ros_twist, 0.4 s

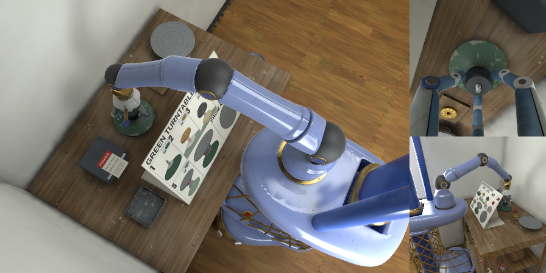R 639 92 65, 0 0 -100, 100 4 0, 50, tips 0 -33 146, 30 18 146, -28 16 146. Base. Camera 228 406 1231, 12 -29 -95, -88 -48 4

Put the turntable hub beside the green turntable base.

twist: {linear: {x: 0.000, y: 0.000, z: 0.085}, angular: {x: 0.00, y: 0.00, z: 0.00}}
gripper: {position: 0.036}
thumb: {thumb_x: 0.000, thumb_y: 0.000, thumb_z: 0.000}
index: {index_x: 0.000, index_y: 0.000, index_z: 0.000}
middle: {middle_x: 0.000, middle_y: 0.000, middle_z: 0.000}
cmd_vel: {linear: {x: 0.000, y: 0.000}, angular: {z: 0.000}}
